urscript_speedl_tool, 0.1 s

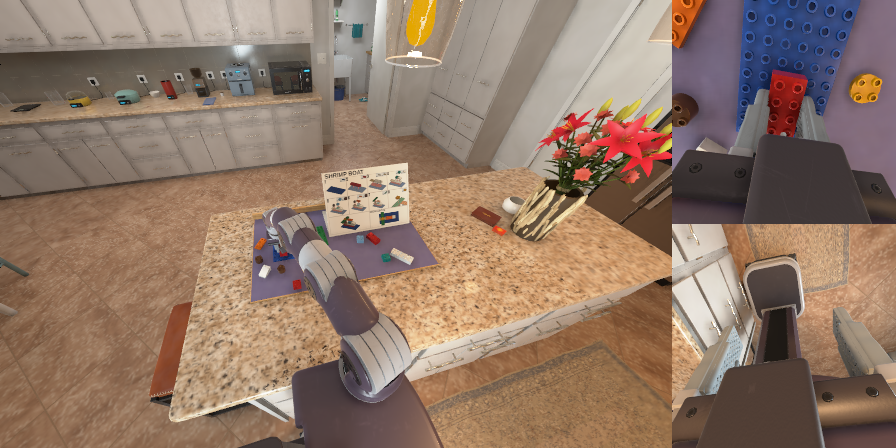R 406 523 -100, 0 100 0, 24 0 -97, 94. L -237 781 635, -4 98 17, 98 0 22, 31. Base. Head 76 45. Camera 1743, 0 70 71, 100 0 0

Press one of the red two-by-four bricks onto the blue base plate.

speedl(in_tool([0.000, 0.000, 0.000, 0.00, 0.00, 0.00]), a=5) # right
rq_move(0) # right
speedl(in_tool([-0.006, 0.005, 0.044, 0.00, 0.00, 0.00]), a=5) # left
rq_move(199) # left
set_base([0.000, 0.000, 0.00])
set_head([0.00, 0.00])
